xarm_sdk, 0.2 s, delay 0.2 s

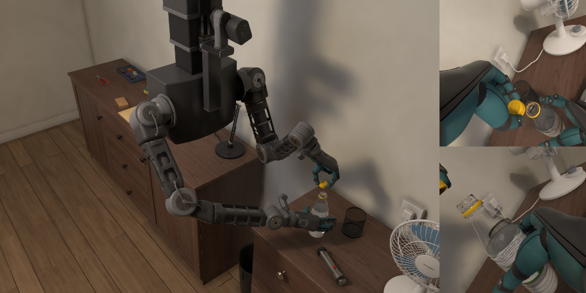R 509 223 961, -17 92 -34, 98 18 0, 96, tips 15 -12 123, 21 106 124, 4 106 125, -13 107 122. L 497 227 1110, 1 0 -100, -76 -65 -1, 25, tips 15 -25 124, 24 -64 125, 6 -65 125, -10 -42 56. Base. Camera 1185 -816 2107, -64 51 -57, 62 78 0
right.set_servo_cartesian([509.4, 222.8, 961.4, -179.8, -69.9, 100.3])
right.set_gripper_position(850)
right.move_thumb(15.0, -12.0, 123.1)
right.move_index(21.1, 105.7, 124.2)
right.move_middle(4.0, 106.2, 125.3)
right.move_ring(-12.5, 106.7, 121.6)
left.set_servo_cartesian([497.3, 226.6, 1110.5, -179.6, -0.2, -49.3])
left.set_gripper_position(217)
left.move_thumb(15.0, -24.7, 124.0)
left.move_index(23.8, -63.7, 125.4)
left.move_middle(6.0, -64.8, 124.9)
left.move_ring(-9.9, -42.4, 56.3)
base.move(0.0, 0.0, 0.0)

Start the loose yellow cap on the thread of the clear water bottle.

right.set_servo_cartesian([509.1, 225.1, 961.3, -180.0, -69.9, 100.4])
right.set_gripper_position(840)
right.move_thumb(15.0, -8.0, 124.1)
right.move_index(21.1, 100.7, 125.2)
right.move_middle(4.0, 101.2, 125.3)
right.move_ring(-12.5, 101.7, 121.6)
left.set_servo_cartesian([497.3, 226.4, 1110.5, -179.6, -0.2, -49.3])
left.set_gripper_position(87)
left.move_thumb(15.9, -36.0, 121.7)
left.move_index(22.7, -57.2, 123.6)
left.move_middle(6.4, -59.3, 123.2)
left.move_ring(-9.9, -41.6, 56.6)
